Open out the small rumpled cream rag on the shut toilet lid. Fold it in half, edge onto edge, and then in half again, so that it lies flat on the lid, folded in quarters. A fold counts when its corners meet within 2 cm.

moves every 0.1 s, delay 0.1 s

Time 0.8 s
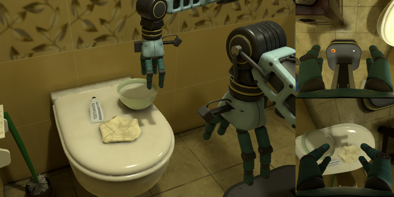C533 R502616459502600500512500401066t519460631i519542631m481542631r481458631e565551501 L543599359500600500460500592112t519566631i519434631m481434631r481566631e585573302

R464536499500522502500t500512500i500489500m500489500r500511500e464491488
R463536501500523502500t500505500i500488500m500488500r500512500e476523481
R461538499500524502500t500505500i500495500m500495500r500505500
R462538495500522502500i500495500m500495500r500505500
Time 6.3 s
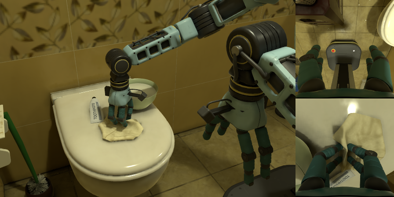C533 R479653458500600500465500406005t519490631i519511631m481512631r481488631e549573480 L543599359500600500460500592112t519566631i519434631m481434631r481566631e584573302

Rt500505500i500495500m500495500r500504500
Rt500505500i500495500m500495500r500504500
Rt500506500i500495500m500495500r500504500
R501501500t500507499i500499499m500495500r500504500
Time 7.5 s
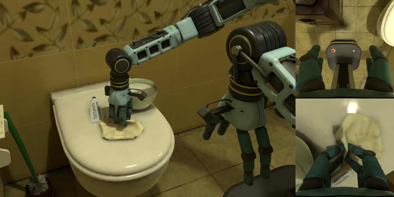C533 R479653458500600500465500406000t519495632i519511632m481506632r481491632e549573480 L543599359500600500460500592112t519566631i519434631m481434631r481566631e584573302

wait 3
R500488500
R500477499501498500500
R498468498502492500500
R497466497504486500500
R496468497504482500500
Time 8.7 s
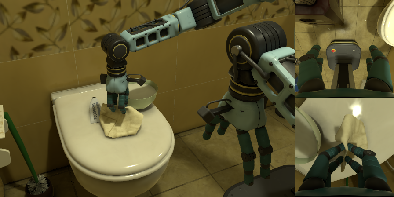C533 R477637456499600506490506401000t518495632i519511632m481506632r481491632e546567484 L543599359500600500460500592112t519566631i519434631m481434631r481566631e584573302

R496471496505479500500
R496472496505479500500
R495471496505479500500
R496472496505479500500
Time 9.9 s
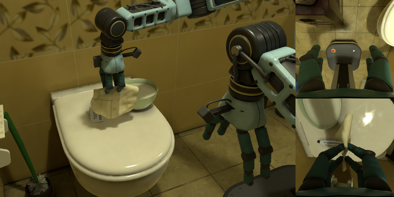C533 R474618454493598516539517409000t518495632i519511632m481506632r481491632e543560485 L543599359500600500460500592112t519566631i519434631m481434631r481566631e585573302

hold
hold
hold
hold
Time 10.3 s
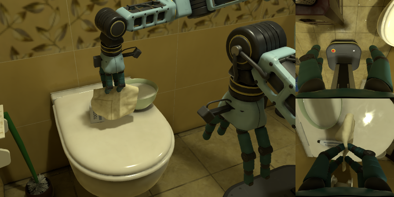C533 R474618454493598516539517409000t518495632i519511632m481506632r481491632e543560485 L543599359500600500460500592112t519566631i519434631m481434631r481566631e585573302

R501501500501499501500
R500511500505499503500
R500523500510499505500
R501532498515499507500
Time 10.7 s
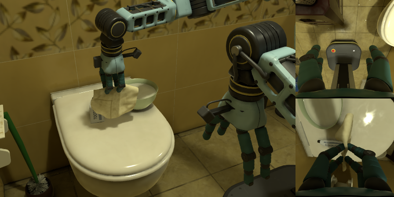C533 R474620454492598518539520410000t518495632i519511632m481506632r481491632e543561484 L543599359500600500460500592112t519566631i519434631m481434631r481566631e585573302

R504536493518499508500
R508535485519499509500
R512532476519500509500
R514529470519500510500
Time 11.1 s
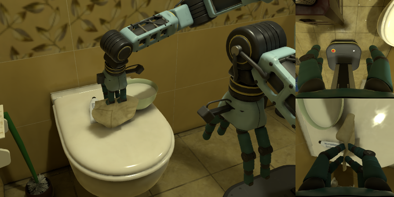C533 R474631452485592536537539416000t518496632i519511632m481506632r481491632e542568478 L543599359500600500460500592112t519566631i519434631m481434631r481566631e584573302

R515528467519500510500
R516527467520500510500
R516526467521500510500
R516525467522499511500
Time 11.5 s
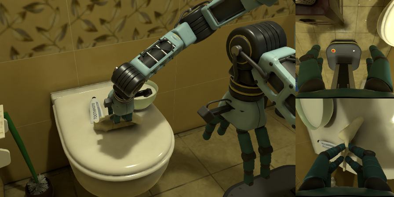C533 R478640443477581554532559426000t518496632i519511632m481506632r481491632e540577466 L543599359500600500460500592112t519566631i519434631m481434631r481566631e584573302

R515524467522499511500
R514521468519499510500
R513517472516499508500
R510511480
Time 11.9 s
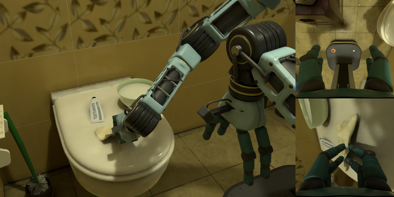C533 R483647434469563571526577442000t518496632i519511632m481506632r481491632e540583450 L543599359500600500460500592112t519566631i519434631m481434631r481566631e584573302

R506506488506500503500
hold
hold
R501499500
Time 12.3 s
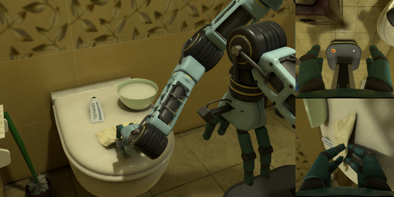C533 R484650430467557575523582448000t518496632i519511632m481506632r481491632e541585445 L543599359500600500460500592112t519566631i519434631m481434631r481566631e584573302

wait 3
Rt500510495i500484493m500485492r500516493
Rt500499497i500494496m500497496r500505496
Rt500488499i500505499m500510499r500493499
Rt500486500i500509500m500513500r500490500
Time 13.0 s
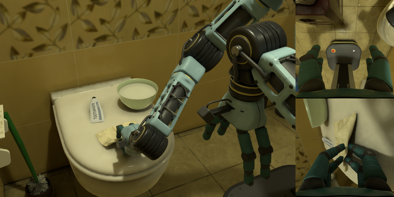C533 R484650430467557575523582448000t518494631i519510631m481507631r481491631e541585445 L543599359500600500460500592112t519566631i519434631m481434631r481566631e584573302

Rt500487500i500511500m500514500r500488500
Rt500494500i500506500m500507500r500493500
Rr500497500
hold
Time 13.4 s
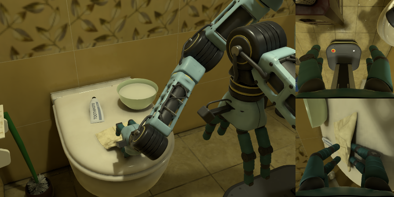C533 R484650430467557575523582448023t518480631i519519631m481520631r481480631e541585445 L543599359500600500460500592112t519566631i519434631m481434631r481566631e584573302

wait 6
R504495493
R509488482
R510484479496500498500
R508483484490500496500
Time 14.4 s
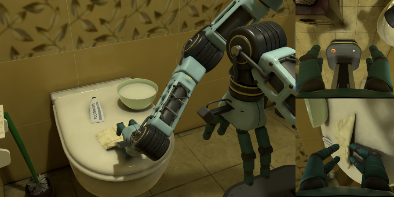C533 R486647426467558575523582447023t518480631i519519631m481520631r481480631e541585445 L543599359500600500460500592112t519566631i519434631m481434631r481566631e584573302

R503486495484500493500
R498489505481500491500
R495491512479500490500
R494493515478500490500
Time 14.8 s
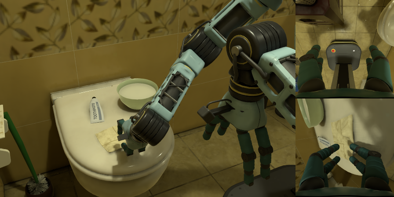C533 R486644425473573562530568433023t518480631i519519631m481520631r481480631e541583453 L543599359500600500460500592112t519566631i519434631m481434631r481566631e584573302

R493493516477500490500
R493493516477500490500
R493493516477500490500
R493493516478500490500
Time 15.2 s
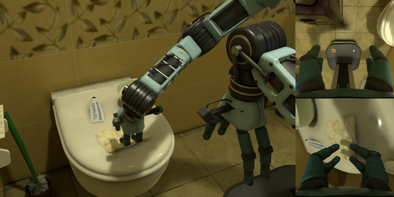C533 R484643430481589542536546419023t518480631i519519631m481520631r481480631e542579465 L543599359500600500460500592112t519566631i519434631m481434631r481566631e584573302

R493494516478500490500
R492494516477500490500
R493494515478500490500
R493494515479500491500
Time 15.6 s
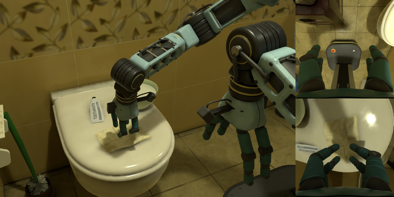C533 R482641434492598519540521411023t518480631i519519631m481520631r481480631e544575473 L543599359500600500460500592112t519566631i519434631m481434631r481566631e584573302

R494495513482500492500
R496496510485500493500
R497496507490500496500
R499497504494500498500
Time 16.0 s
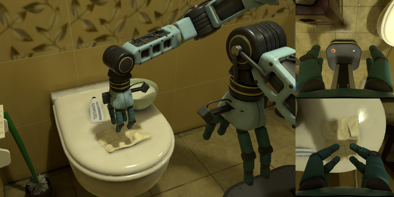C533 R481640438499600502541502409023t518480631i519519631m481520631r481480631e545573477 L543599359500600500460500592112t519566631i519434631m481434631r481566631e585573302

hold
hold
hold
R500501500
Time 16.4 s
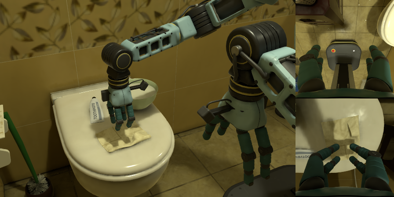C533 R481640438500600499541499409023t518480631i519519631m481520631r481480631e545572478 L543599359500600500460500592112t519566631i519434631m481434631r481566631e585573302

R501507502500496500500
R501515505499493499500
R501524506499491499500
R501529506499492499500
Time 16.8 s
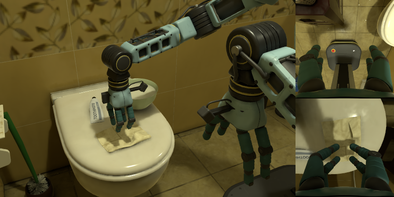C533 R481644439501600499545498411023t518480631i519519631m481520631r481480631e545573477 L543599359500600500460500592112t519566631i519434631m481434631r481566631e584573302

R501528504500494500500
R502523502
R501514501
hold
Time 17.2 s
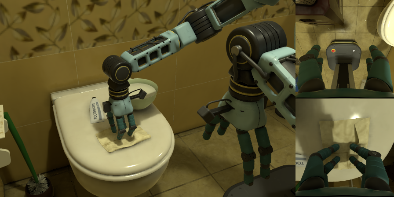C533 R481652440501600498550498413023t518480631i519519631m481520631r481480631e546575475 L543599359500600500460500592112t519566631i519434631m481434631r481566631e584573302

hold
hold
hold
R502499499t500488500i500513500m500513500r500486500
R502499498t500476500i500525500m500525500r500471499
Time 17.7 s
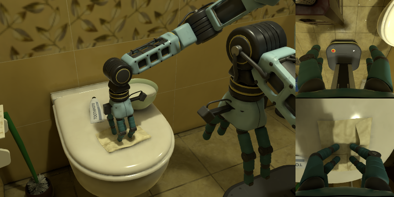C533 R481653440501600499550498413028t518478631i519522631m481522631r481478631e546576474 L543599359500600500460500592112t519566631i519434631m481434631r481566631e585573302

R503499497t500477500i500524500m500524500r500466497
R503499496499500500500r500471496
Rr500491499
R502499497r500504501
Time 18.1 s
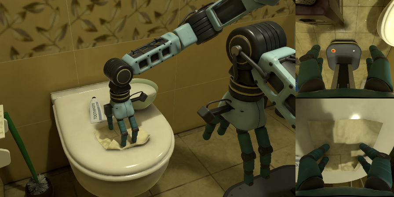C533 R481653439501600498550498413073t518455631i519544631m481544631r481445629e546576475 L543599359500600500460500592112t519566631i519434631m481434631r481566631e584573302

R502499497r500509502
R503499496
hold
R503499497
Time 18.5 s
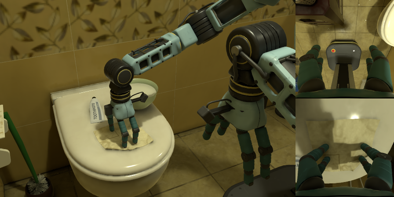C533 R482653438501600498550497413074t518455631i519545631m481545631r481454631e546576475 L543599359500600500460500592112t519566631i519434631m481434631r481566631e584573302

R502499497
R502499496
R502499496
R503498497
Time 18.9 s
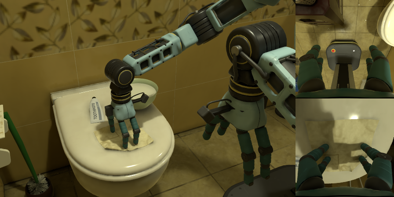C533 R482653437501600498550497413074t518455631i519545631m481545631r481454631e546576474 L543599359500600500460500592112t519566631i519434631m481434631r481566631e584573302

R503498497
R503499497
R502499497
R502499497
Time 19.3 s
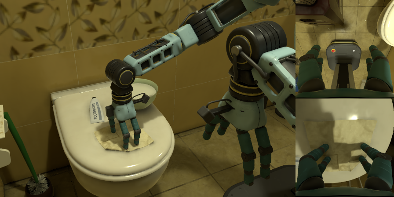C533 R483653436501600498550497413074t518455631i519545631m481545631r481454631e546576474 L543599359500600500460500592112t519566631i519434631m481434631r481566631e584573302

R502499497
R502499497
R502499497
hold
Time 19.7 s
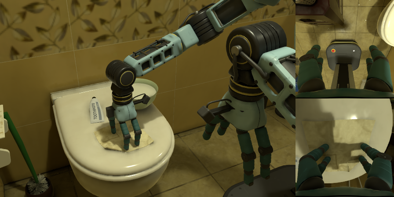C533 R483653436501600498550497413074t518455631i519545631m481545631r481454631e546576474 L543599359500600500460500592112t519566631i519434631m481434631r481566631e584573302

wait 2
R501499500
hold
R501497500t500507500i500493500m500494500r500507500
R501484500501500500500t500513500i500487500m500488500r500513500
R501471500t500512500r500513500
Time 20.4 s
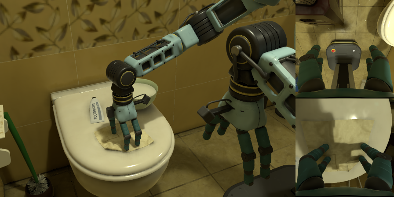C533 R484652435501600498550497413068t518459631i519542631m481543631r481457631e546576475 L543599359500600500460500592112t519566631i519434631m481434631r481566631e584573302

R502464501502500501500t500512500i500488500m500488500r500512500
R503466501502500501500t500505500i500489500m500488500r500511500
R503476501502500501500t500505500i500495500m500495500r500505500
Rt500504500i500495500m500495500r500505500
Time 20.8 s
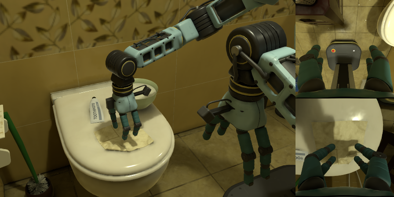C533 R484642436500600500550500413041t518471631i519528631m481529631r481471631e546573478 L543599359500600500460500592112t519566631i519434631m481434631r481566631e585573302

Rt500505499i500495499m500494499r500505499
Rt500502500i500498500m500497500r500503500
Rt500504500i500494499m500493499r500506499
Rt500500501i500501500m500501500r500500501
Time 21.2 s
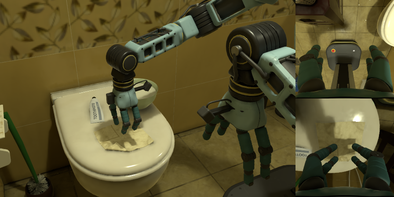C533 R484640436500600500550500413033t518475631i519524631m481524631r481476631e546572479 L543599359500600500460500592112t519566631i519434631m481434631r481566631e584573302

R500500500500501500500t500504500i500496500m500496500r500504500
R500501500500504500500t500502500i500497500m500496500
R499502501500509500500t500506498i500491498m500490497r500509497
R498504501499514500500t500502500i500499500m500498500r500502500
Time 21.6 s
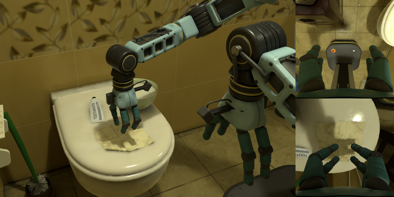C533 R484640436500600500548500412026t518479631i519521631m481520631r481479631e546573478 L543599359500600500460500592112t519566631i519434631m481434631r481566631e584573302

R497505502499519500500t500505499i500494498m500494498r500507498
R497506503499521500500t501500500i500499500m500499500r500500501
R497507503500522500500t500499500i500502501m500503501r500498501
R497507503499523500500t500498501
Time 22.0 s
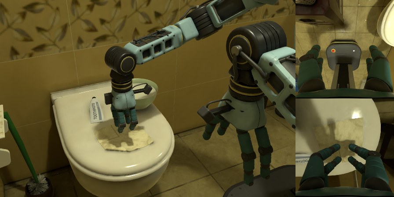C533 R483642437500600499530499405018t519482630i519516629m481515629r481484630e547574477 L543599359500600500460500592112t519566631i519434631m481434631r481566631e584573302

R497507503499523500500
R497507503499522500500
R497507503499521500500
R497511502500518500500
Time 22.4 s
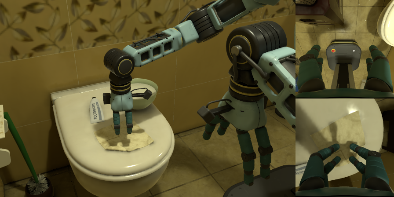C533 R482645438500600498506498400023t518481631i519519631m481519631r481481631e547576476 L543599359500600500460500592112t519566631i519434631m481434631r481566631e584573302

R498516501500514500500
R499519501500509500500
R500518500
R501513500
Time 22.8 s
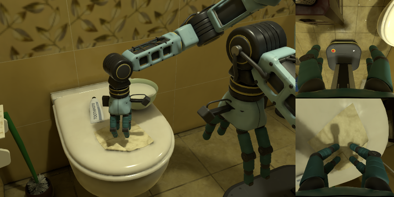C533 R481650438501600497491498400023t518481631i519519631m481519631r481481631e547578473 L543599359500600500460500592112t519566631i519434631m481434631r481566631e584573302

hold
hold
hold
hold
